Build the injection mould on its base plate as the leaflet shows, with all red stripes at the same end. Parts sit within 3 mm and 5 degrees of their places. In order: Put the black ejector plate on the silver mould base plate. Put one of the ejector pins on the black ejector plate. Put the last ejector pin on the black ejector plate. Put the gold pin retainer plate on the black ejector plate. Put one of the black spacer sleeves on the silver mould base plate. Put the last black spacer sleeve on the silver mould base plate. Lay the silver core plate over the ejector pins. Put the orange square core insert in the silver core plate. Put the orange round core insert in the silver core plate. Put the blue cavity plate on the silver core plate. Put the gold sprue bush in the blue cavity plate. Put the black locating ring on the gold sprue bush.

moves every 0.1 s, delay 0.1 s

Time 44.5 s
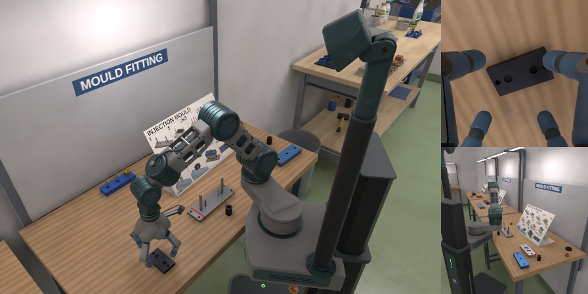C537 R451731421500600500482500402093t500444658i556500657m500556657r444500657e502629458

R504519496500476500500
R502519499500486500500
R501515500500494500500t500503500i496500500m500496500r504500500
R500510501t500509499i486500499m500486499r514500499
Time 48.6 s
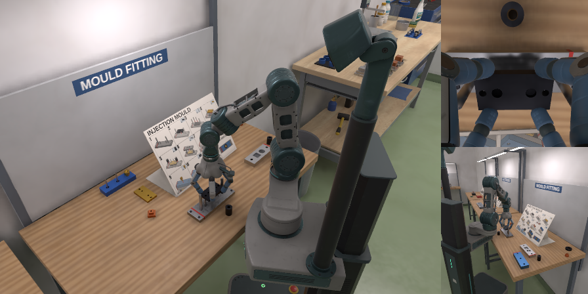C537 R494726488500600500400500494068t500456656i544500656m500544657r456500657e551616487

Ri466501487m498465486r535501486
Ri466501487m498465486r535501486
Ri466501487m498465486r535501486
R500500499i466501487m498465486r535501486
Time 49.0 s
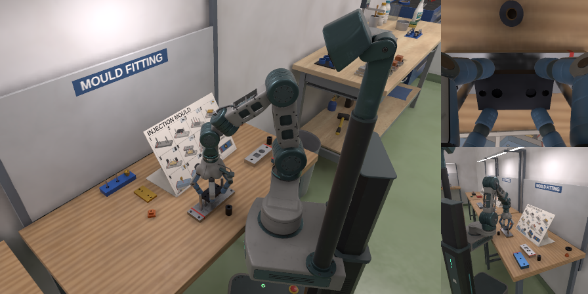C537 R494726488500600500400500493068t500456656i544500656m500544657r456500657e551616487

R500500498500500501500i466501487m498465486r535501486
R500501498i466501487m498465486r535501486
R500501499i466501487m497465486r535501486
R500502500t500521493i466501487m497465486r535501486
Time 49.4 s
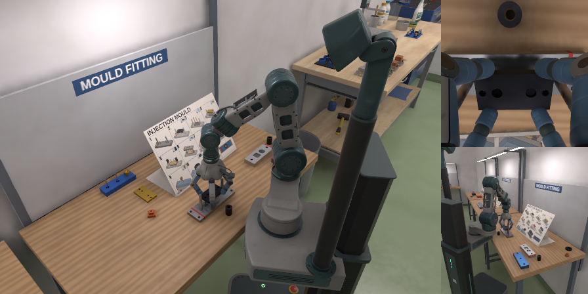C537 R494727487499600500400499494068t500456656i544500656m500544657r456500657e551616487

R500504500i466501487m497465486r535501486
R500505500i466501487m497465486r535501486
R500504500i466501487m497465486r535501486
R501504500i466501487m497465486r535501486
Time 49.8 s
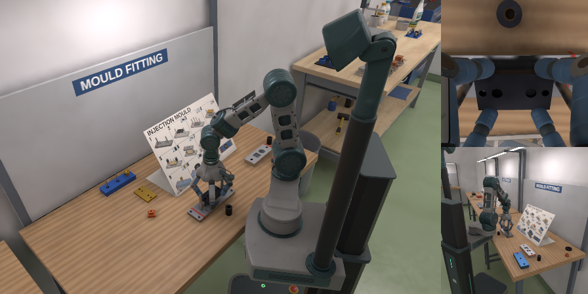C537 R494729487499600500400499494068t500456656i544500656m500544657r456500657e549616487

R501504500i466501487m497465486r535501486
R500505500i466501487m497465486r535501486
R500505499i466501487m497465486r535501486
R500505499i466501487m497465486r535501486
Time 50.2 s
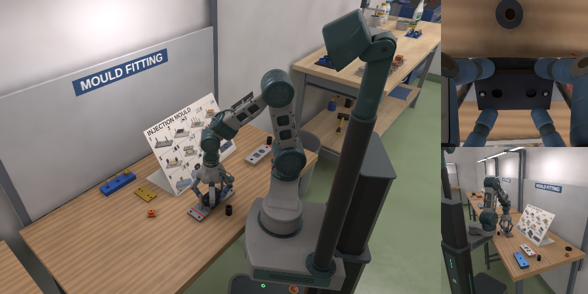C537 R494732487499600500400499494068t500456656i544500656m500544657r456500657e547617487

R501504500i466501487m497465486r535501486
R501504500i466501487m497465486r535501486
R500504500i466501487m497465486r535501486
R500505499i466501487m497465486r535501486
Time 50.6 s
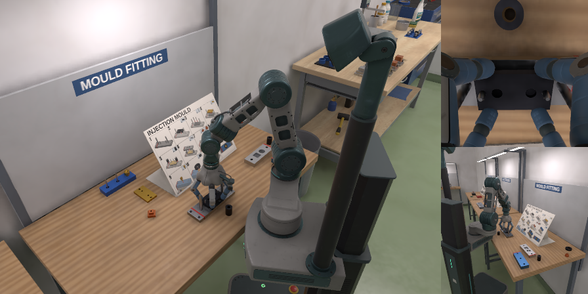C537 R494734487499600500400499494068t500456656i544500656m500544657r456500657e545617487

R500505499i466501487m497465486r535501486
Rt500521494i466501487m497465486r535501486
R501500500i466501487m497465486r535501486
Ri466501487m497465486r535501486
Ri467501487m496465486r535501486
R500500500t500519495i470501489m497468488r532501488
Rt500509498i486501496m498485496r515501496
Rt500499500i501500500m500501500r499500500
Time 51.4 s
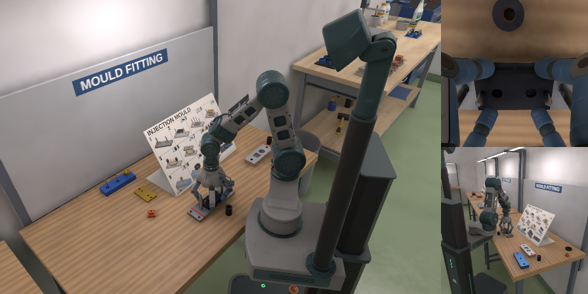C537 R494736487499600500400499494073t500454657i547500657m500546657r453500657e544618487

Rt500498500i502500500m500503500r497500500
Rt500496500i504500500m500504500r496500500
Rt500495500i505500500m500505500r495500500
Rt500494500i506500500m500506500r495500500
Rt500496501i503500501m500504501r496500501
Rr498500501
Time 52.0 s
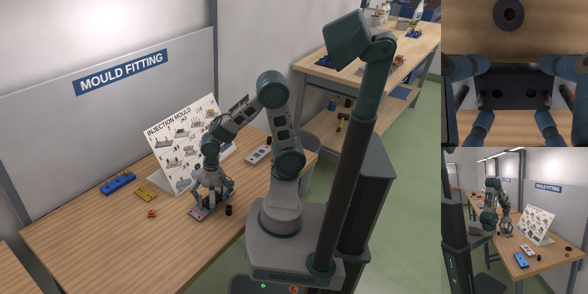C537 R494736487499600500400499493087t500447657i552500657m500553658r448500657e544618487

Rt500500501m500499500
Rt500501500m500499500
hold
R500500500
R500492500
R500481500500500501500r499500500
R499467500501500504500
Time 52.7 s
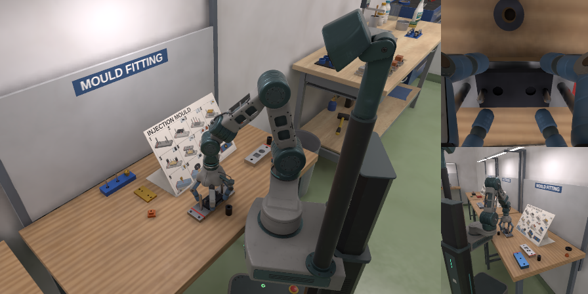C537 R494732487499600500400499493085t500448657i552500657m500552658r448500658e547617487

R497455501501500507500t500502500i498500500m500497500r503500500
R493447502501500510500t500512500i488500500m500488500r512500500
R489444503501500512500t500512500i488500500m500488500r512500500
R483445505502500515500t500512500i488500500m500487500r513500500
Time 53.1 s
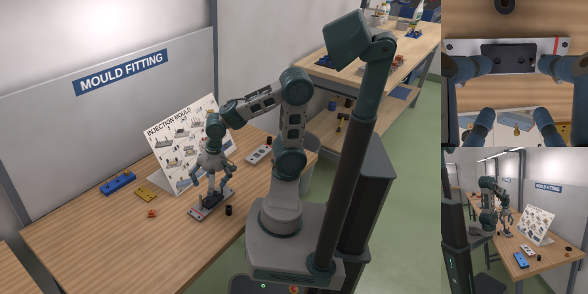C537 R491710488484599502401484493066t500458658i544500658m500543658r456500658e566615487

R476447507502500518500t500512500i487500500m500487500r513500500
R468453509502500519500t500512500i488500500m500487500r513500500
R461459511502500520500t500512500i487500500m500487500r513500500
R454466513502500518500t500511500i488500500m500489500r512500500
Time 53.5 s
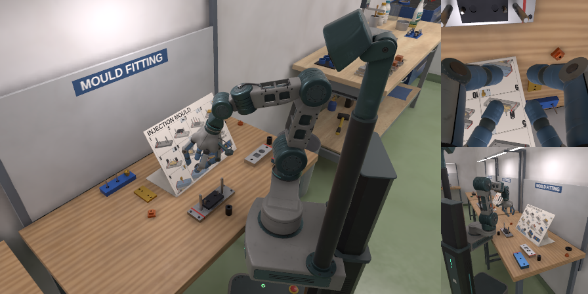C537 R477689492458590504410458493037t500472658i529500658m500528658r471500658e575616487

R450473514501500514500t500505498i492500497m500492497r508500497
R446480515501500509500t500502500i498500500m500498500r502500500
R444484516502500505500t500504498i493500497m500493497r507500497
R444486516502500504500t500512495i483500492m500483492r518500492
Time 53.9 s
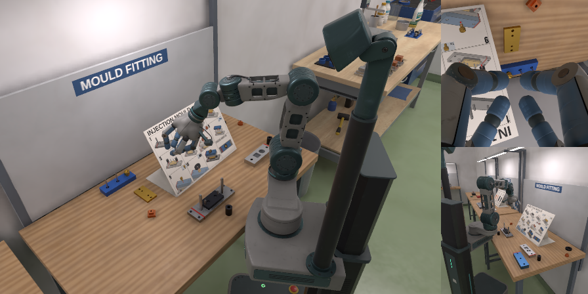C537 R454679498445584505416446492023t500479657i521500656m500521657r479500657e561615488

R444487516502501504500t500500501i501500501m500501501r499500501
R443487516502501504500t500500501i499500500m500499500r501500500
R443487516503501503500t500495503i507500504m500508504r492500504e449509506
R443488516504501503500
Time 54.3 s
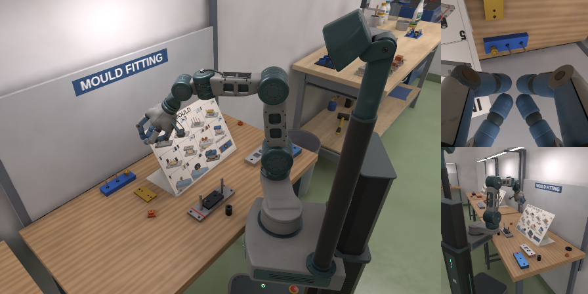C537 R430673505442581508418443491015t500482656i517500655m500516655r484500655e539617490

R443490516505501503500
R442497515505502503500i502500501
R443506514506502503500
R460522510t500499500
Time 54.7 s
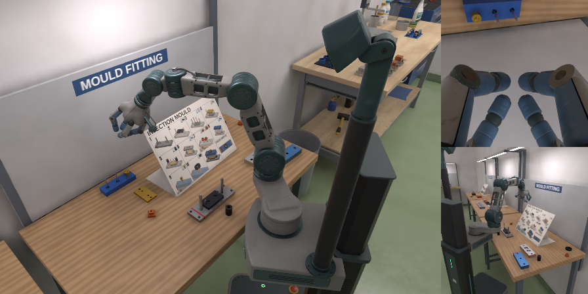C537 R405671512440579515420441488021t500480657i520500657m500520657r480500657e516622491

R481540505503501502500
R495543503
R500535500e497507502
R500522499e499506502
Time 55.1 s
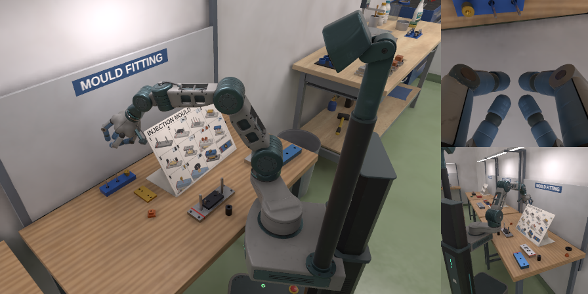C537 R400687513439577517421440487022t500479657i520500657m500520657r480500657e510626491

hold
hold
hold
R497508501498500495500
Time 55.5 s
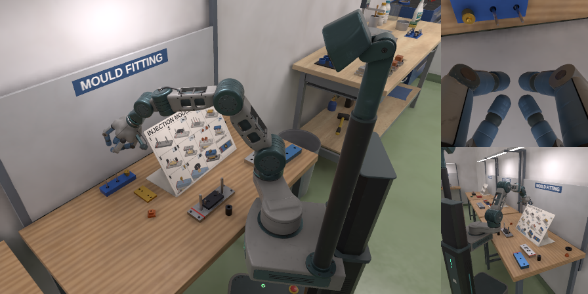C537 R400689513439577517421440487022t500479657i520500657m500520657r480500657e510626492

R493517502497500489500
R488526503496500483500
R486532504496501480500
R487535504496501479500
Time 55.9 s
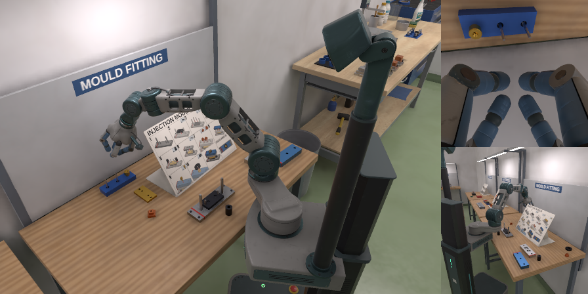C537 R396700515458590513409459491022t500479657i520500657m500520657r480500657e494633493

R489537503495500479500
R491536502495500481500
R493534502497501483500
R496531501498501487500
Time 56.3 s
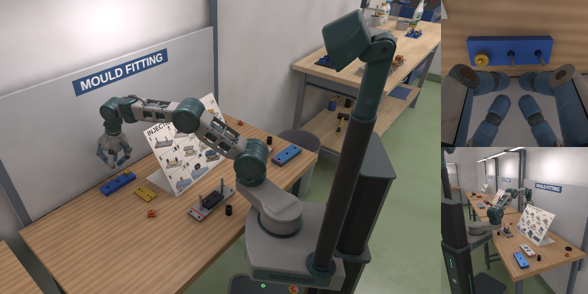C537 R393715516486599506401486493022t500479657i520500657m500520657r480500657e472648492

R498529500498500490500
R500524501
R499518500t500501500i499500500m500499500
R500511500t500503499i496500498m500495498r505500498
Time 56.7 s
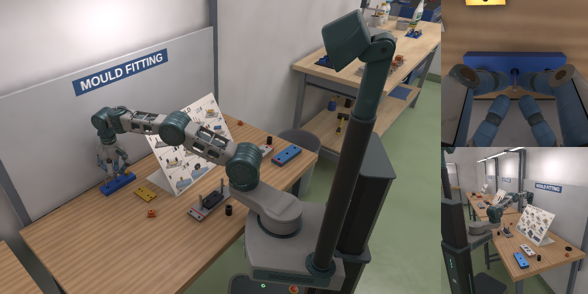C537 R393726516495600504400495493022t500479657i520500657m500520657r480500657e465656491

R500507500t500504500i496500500m500496500r504500500
Rt500504501m500496501
Rt500504501i498500501m500497501r503500501
Rt500505500i497500501m500496501r504500501
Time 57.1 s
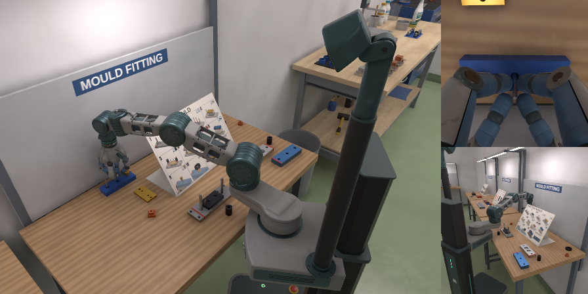C537 R393728516495600505400495493012t500484658i516500657m500516658r484500657e465657491

Rt500506499i496500500m500495500r504500500
Rt500506500i495500500m500495500r505500500
Rt500505500i495500500m500494500r505500500
Rt500501500i495500500m500499500r506500500
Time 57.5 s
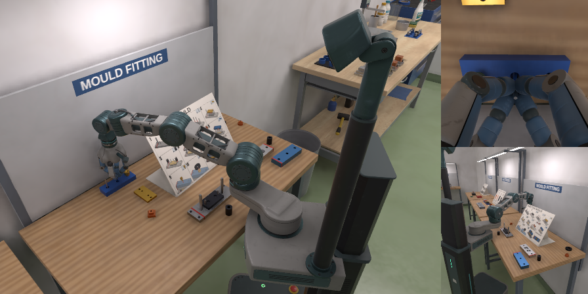C537 R393728516495600505400495493003t500489659i512500658m500512659r488500658e465657491

Rt500502499i499500500m500497499r505500499
R500501500t500506497i494500497m500491495r507500496
Rt500510495i488500493m500485492r511500493
Rm500486492
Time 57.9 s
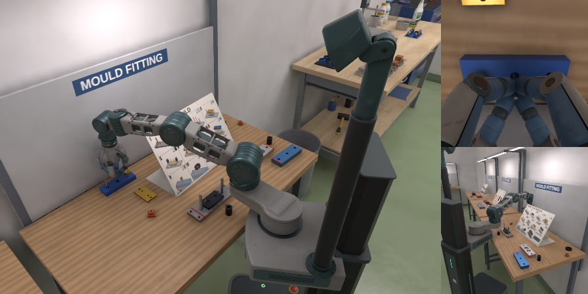C537 R393728516495600505400495493001t500491658i511500658m500511658r491500658e465657491

Rr509500494
Rt500508496
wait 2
R500489500
R502478499
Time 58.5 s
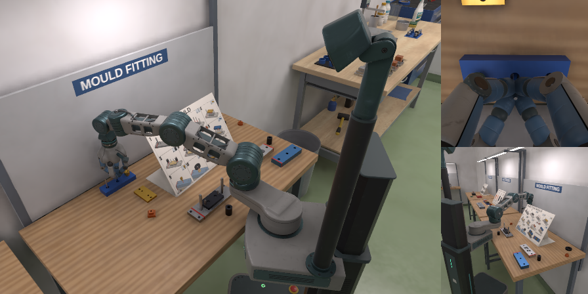C537 R393726516495600504400495493001t500491658i511500658m500511658r490500657e465656491

R509469492e510483497
R517466484501500500500e521473493
R529471476501501501500
R538481468501500501500i487500493m501485492r510500495
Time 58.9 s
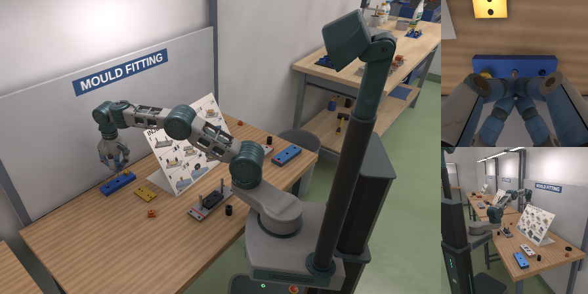C537 R400713509493600506400494494001t500491658i511500658m500511658r490500657e474645489

R544490467501500501500t500510494i486500491m501483490r511500494
R545496468501500502500t500511494i484500490m501482489r513500493
R547500471501500502500m501482490
R550502474501500501500m501482490
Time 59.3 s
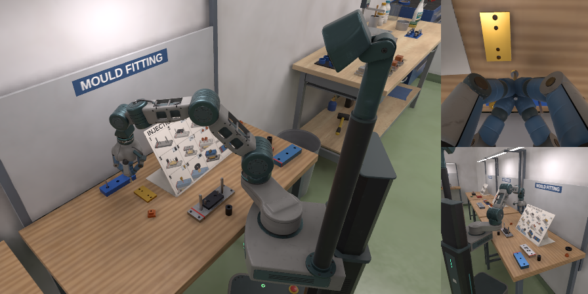C537 R419711496490599509401490493000t500491657i510500657m500510658r491500657e496630485

R551503478501500501500m501482490
R552503481501500501500
R553503486501500501500
R554503489501500501500
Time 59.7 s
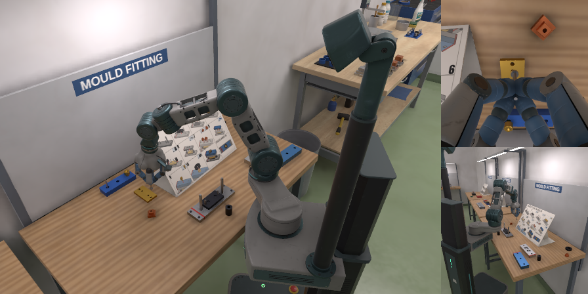C537 R442712488486598511401487493000t500491657i510500657m500511658r491500657e517621484

R555503493501500502500
R555503497501500502500i485501491m501482490r512501494
R555503501501500501500
R555504503501500500500
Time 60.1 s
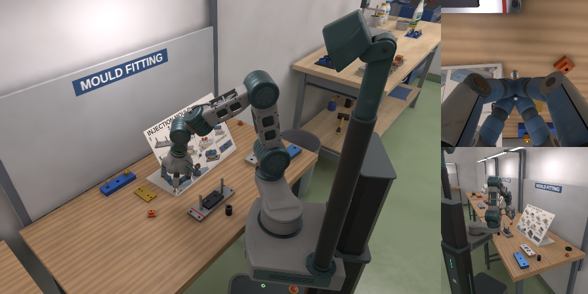C537 R466714486482598513402483492000t500491657i510500657m500511658r491500657e540616486

R554505504501500501500m501482489r512501493e551498504
R554506505501500501500
R553507504501500500500
R546510504501500500500t500509495i486501491m501483490r510501494e541500498
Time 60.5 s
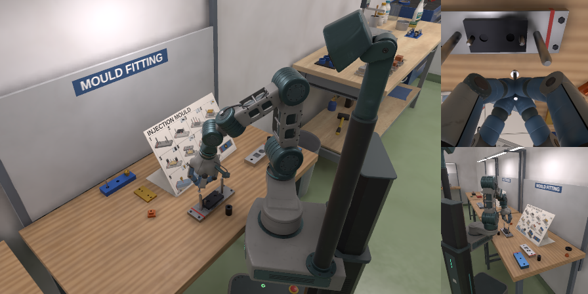C537 R489716488480597516402481492000t500491657i510500657m500510658r491500657e562615488

R534513503t500510494i484501490m501482489r511501493e527500491
R522514501500500500500t500509495i486501492m501484490r509501495e512500491
R508509501t500507497i489501494m501486493r507501497e503500495
R502503501i488501494m501486493r507501497
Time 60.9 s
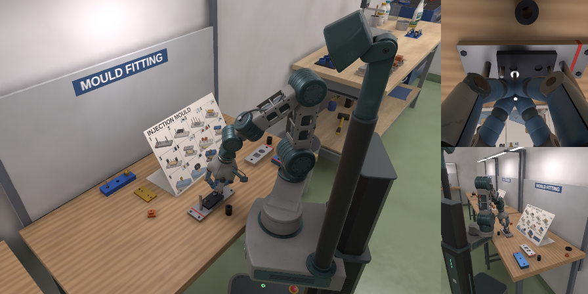C537 R500721489480597516402481492001t500491658i510500657m500511658r490500657e570615485

Ri488501494m501485492r507501497
Ri488501493m501485491r507501496
R499500500i488501493m501485491r507501496
R499501500501500499500i488501493m501485492r507501496
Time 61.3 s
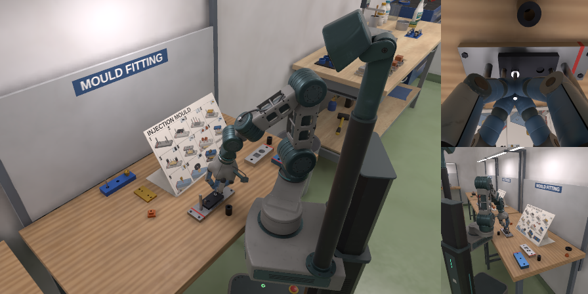C537 R500721489480597516402481492001t500491658i511500657m500510658r490500658e570615485

R499501499501500498500t500508496i488501494m501485492r507501497
R499503499i488501494m501485492r507501497
R499504500i488501494m501485492r507501497
R500505501i488501493m501485492r507501496
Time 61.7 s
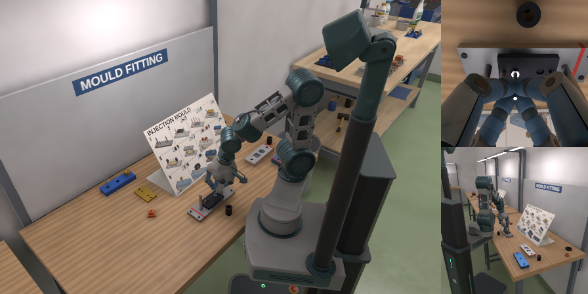C537 R500723489482597517402483492001t500491658i511500657m500511658r490500658e567615485

R500504501i488501493m501485491r507501496
R498502502497500497500i488501493m501485491r507501496
R496501503494500493500i488501493m501485491r507501496
R494500504492500491500i488501493m501485492r507501496
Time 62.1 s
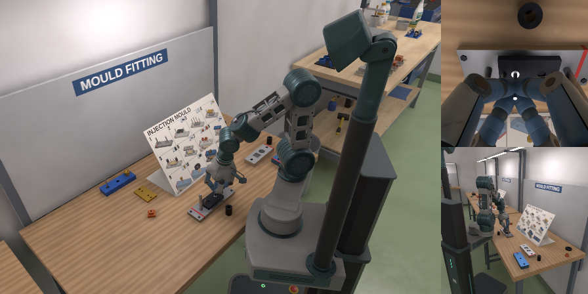C537 R499724490486598513401487493001t500491658i510500657m500510658r490500658e564615485

R494500505492500491500i488501493m501485492r507501496
R496500504495500494500i488501493m501485492r507501497
R498502502498500497500i488501493m501485491r507501496
Ri488501493m501485491r507501496
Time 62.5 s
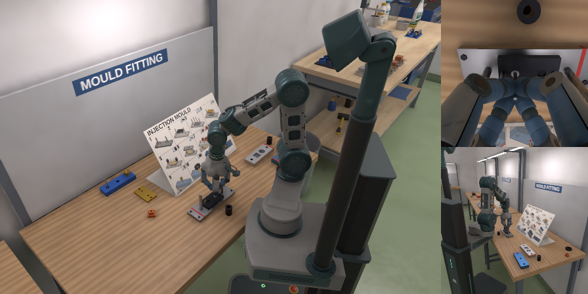C537 R497724491496600505400496493001t500491658i510500657m500511658r490500658e558616486

Ri488501493m501484491r508501496
Rt500509495i487501492m501483490r509501496
Rt500510494i486501491m501483490r510501495
Ri485501491m501482489r511501494
Rt500505498i493501497m501491496r505501498
Rt500500501i501500500m500501500r499500500
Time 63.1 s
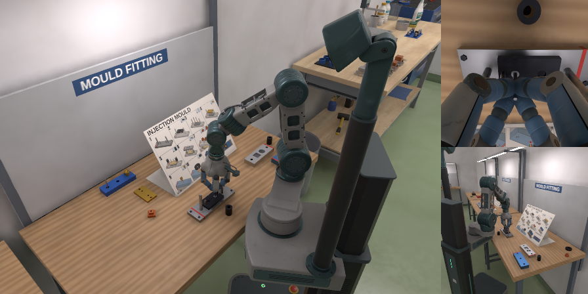C537 R497724491496600505400496493002t500490658i511500657m500511658r490500658e558616486

Rt500497500i502500500m500502500r497500500
Rt500496500i504500500m500504500r495500500
Rt500491499i508500500m500507499r492500500
Ri507500500m500506499r494500500
Rt500496499i503500500m500503499
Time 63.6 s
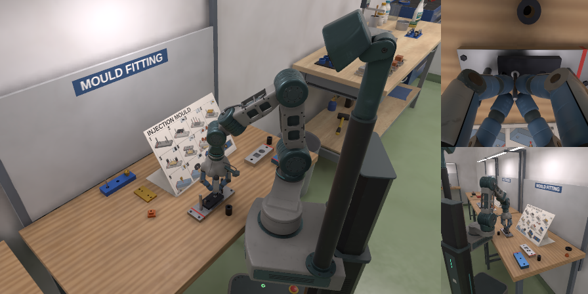C537 R497724491496600505400496493016t500482658i518500657m500517658r483500658e558616486

Rr499500500
Rt500501500
Rt500498500i502500500m500502500r498500499
R500492500r498500499
R500480500r498500500
R497465500500500503500
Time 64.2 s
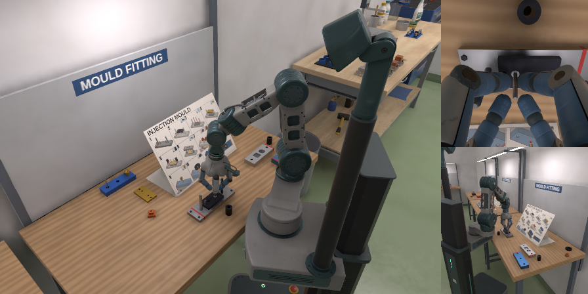C537 R497722491496600505400496493021t500480657i520500657m500520657r480500657e560615486

R492453500499500507500
R478454501499500512500
R461465503500500519500
R448483503500500525500
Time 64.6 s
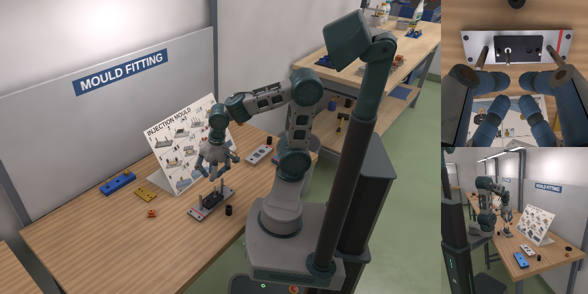C537 R490704491482598504402482493021t500480657i520500657m500520657r480500657e570615486

R445500503500499528500
R455511503500499524500
R470517502500500515500
R484514501499500507500
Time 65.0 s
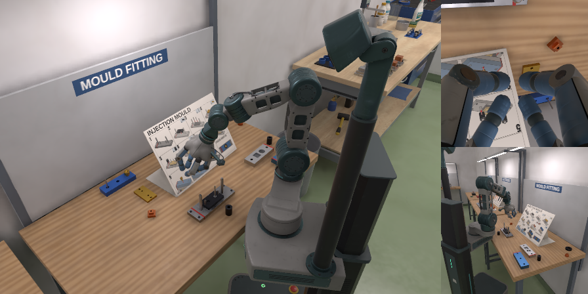C537 R469704493450586504414450492021t500479657i520500657m500520657r480500657e565615486

R494507500500500503500
hold
hold
hold
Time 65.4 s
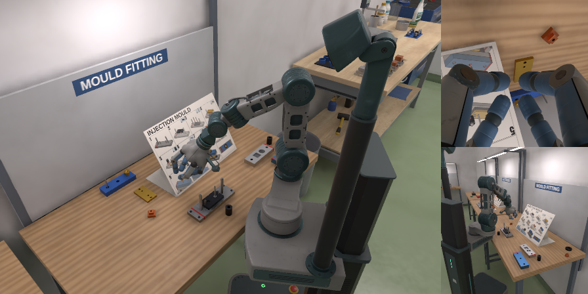C537 R466707493446584504416446492021t500479657i520500657m500520657r480500657e563615486

B504500500
B511500500
B516500500
B511500500
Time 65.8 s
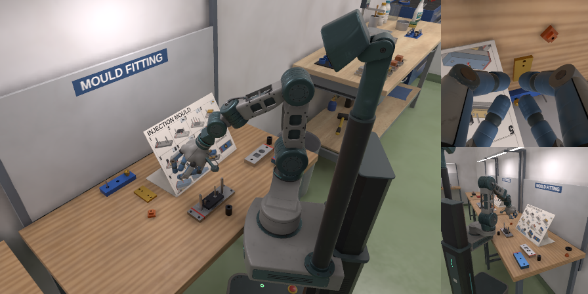C537 R463707493446584504416446492021t500479657i520500657m500520657r480500657e559615487

hold
hold
hold
hold
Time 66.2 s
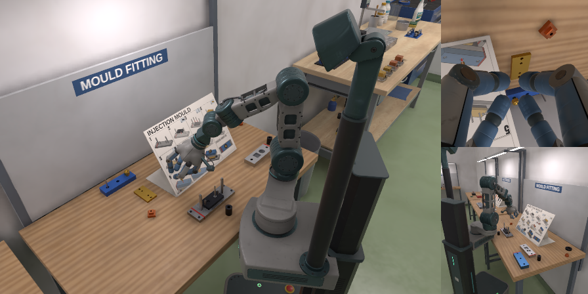C537 R461707493446584504416446493021t500479657i520500657m500520657r480500657e558615487

hold
R500489500
R495480498
R480477494
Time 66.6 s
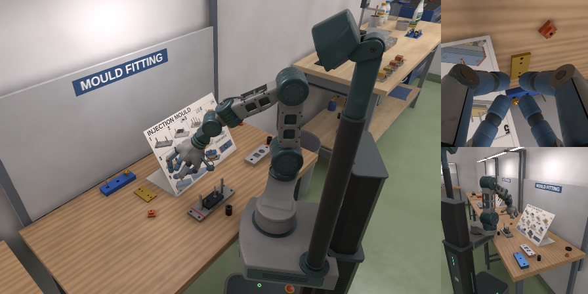C537 R461704493446584504416446493021t500479657i520500657m500520657r480500657e560615487

R464482490499500500500
R450490491498499501500
R445497495498499502500
R444502499499500503500
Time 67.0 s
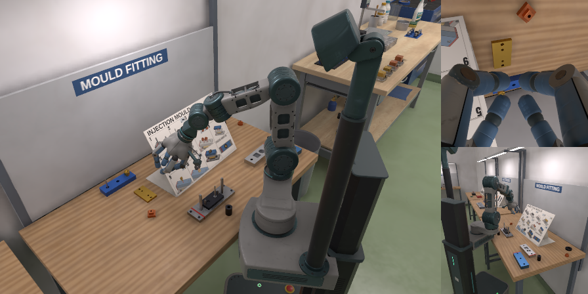C537 R444697490446584502416446493021t500479657i520500657m500520657r480500657e544616488

R443506504500500504500
R444508509501500505500
R446509514502501505500
R447510518504501504500
